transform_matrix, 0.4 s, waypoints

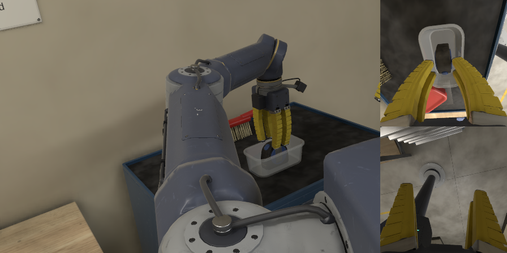R 429 -124 1255, 0 0 -100, 16 -99 0, 110. L 776 83 1036, 0 0 -100, -88 -48 0, 37. Camera -229 235 1541, 92 6 -39, 0 -99 -14
right matrix: 0.988 0.157 0.000 0.429 0.157 -0.988 0.001 -0.124 0.000 -0.001 -1.000 1.255; gripper: 0.110
left matrix: 0.483 -0.876 0.003 0.776 -0.876 -0.483 0.004 0.083 -0.002 -0.004 -1.000 1.036; gripper: 0.037

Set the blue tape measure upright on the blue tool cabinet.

right matrix: 0.988 0.157 0.000 0.429 0.157 -0.988 0.000 -0.123 0.000 0.000 -1.000 1.255
left matrix: 0.480 -0.877 0.004 0.776 -0.877 -0.480 0.001 0.084 0.001 -0.004 -1.000 1.020; gripper: 0.033
